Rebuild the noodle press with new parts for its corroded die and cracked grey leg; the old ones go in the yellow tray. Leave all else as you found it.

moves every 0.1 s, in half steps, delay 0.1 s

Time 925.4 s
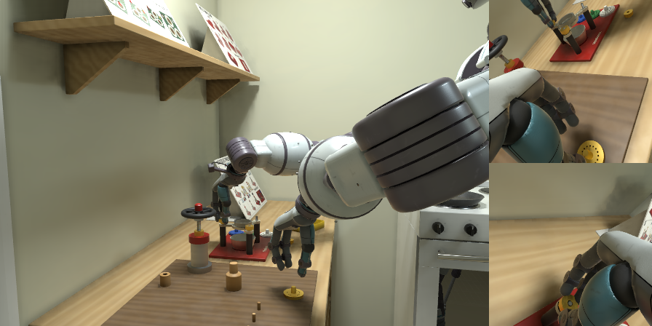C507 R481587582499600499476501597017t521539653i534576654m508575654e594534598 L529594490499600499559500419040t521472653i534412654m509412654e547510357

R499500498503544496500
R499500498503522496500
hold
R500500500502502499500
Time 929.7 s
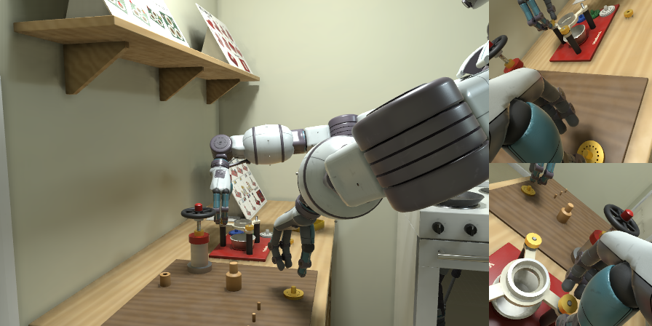C507 R481588583499600499499499400032t522532653i533584654m509584654e584517596 L529594490499600499559500419040t521472653i534412654m509412654e547510357

R503500501
hold
R500498500502500499500
hold
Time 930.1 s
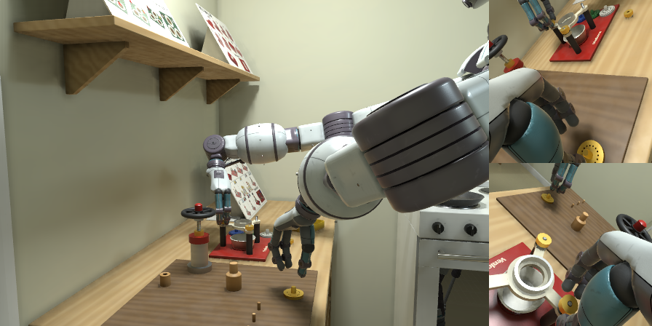C507 R481587583500600499507499400032t522532653i533584654m509584654e582516594 L529594490499600499559500419040t521472653i534412654m509412654e547510357

R499500498
Rt500501500m500499500
Rt500504500i500497500m500496500
Rm500496500
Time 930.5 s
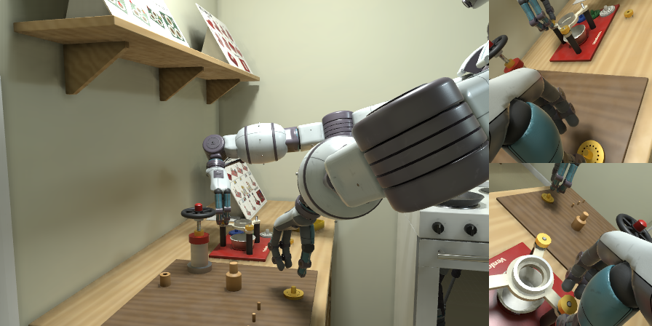C507 R481587583500600500507500400032t522532653i533584654m509584654e582516594 L529594490499600499559500419040t521472653i534412654m509412654e547510357

Rt500504500i500496500m500495500
Rt500503500i500496500m500495500
Rt500503500i500496500m500495500
Rt500498500i500496500m500495500
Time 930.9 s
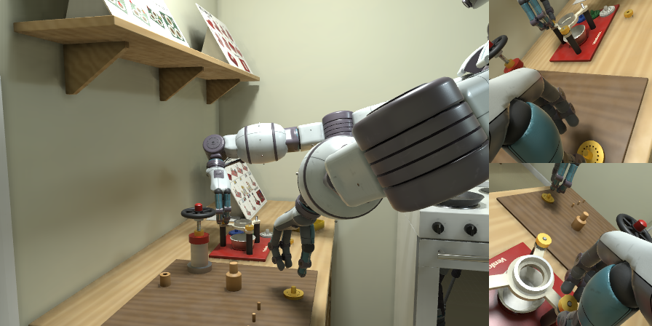C507 R481587583500600500507500400022t522536653i533579654m509578654e582516594 L529594490499600499559500419040t521472653i534412654m509412654e547510357

Ri500496500m500501500
R500500500500502500500t500501500i500501500m500499500
R500500500500518500500t500507499i500499500m500497499
R501500502500536500500t500511498i500497499m500495498
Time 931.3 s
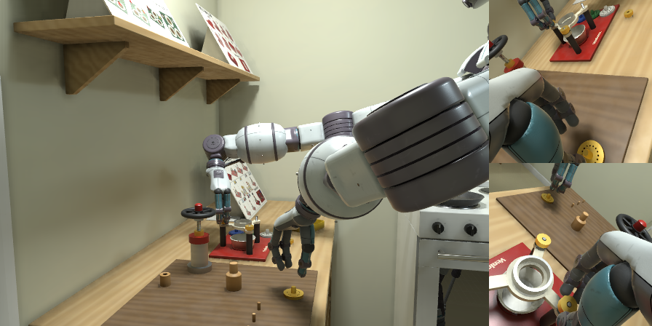C507 R481587582500600500505500400021t522535653i533577654m509576655e584516596 L529594490499600499559500419040t521472653i534412654m509412654e547510357

R502500504500556500500t500510498i500497499
R501500502500572500500t502509498i499496499e585524582
R502500499499580503500t502510497m499495498e589518582
R502500499499580503500t502511497i499495498e585512574
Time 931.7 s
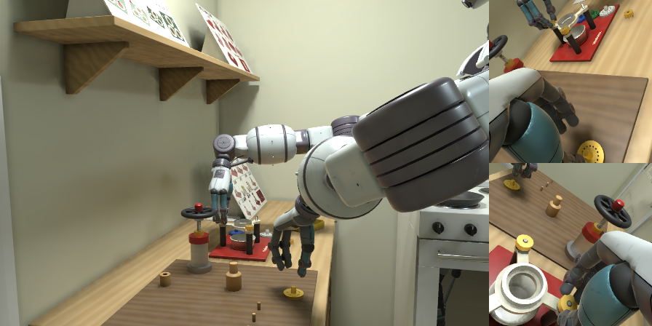C507 R481587583501600501462502408018t521537653i534577655m509575654e599521611 L529594490499600499559500419040t521472653i534412654m509412654e547510357

R502500499497578504500t502513497i499494498m500494498e574504561
R502500499497574504500m500494498
R502498499499568503500
R503500496499566503500e537502524
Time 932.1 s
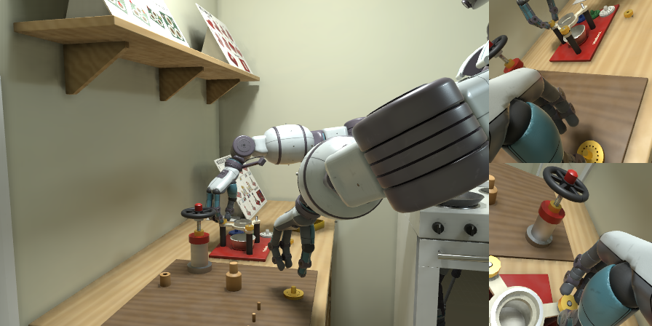C507 R481587583501600501422501437017t521538653i534577654m509575654e609520620 L529594490499600499559500419040t521472653i534412654m509412654e547510357

R500500496499566503500
R500500496499566503500
R500500496501566502500
R500500496501570502500
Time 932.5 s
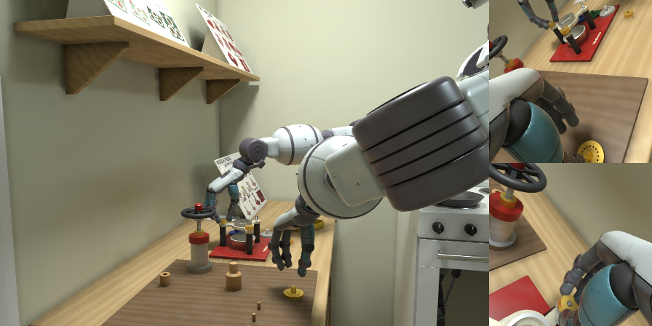C507 R481587583501600500401501486017t521538653i534577654m509575654e614521623 L529594490499600499559500419040t521472653i534412654m509412654e547510357

R500500496501576502500
R500500496503580501500
R498500496502580499500e462520465
R498500496502580499500e454516458
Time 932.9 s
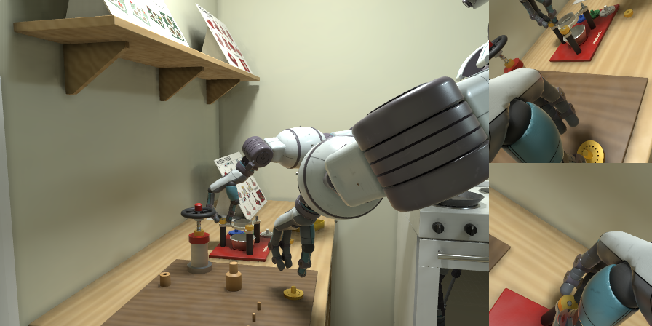C507 R481587583500600499409500540017t521538653i534577654m509575654e611526618 L529594490499600499559500419040t521472653i534412654m509412654e547510357

R498500496503582501500t504512496e447518449
R497500495504582500500e440518441
R497500495504580498500e437516433
R495500496503580496500e436514427
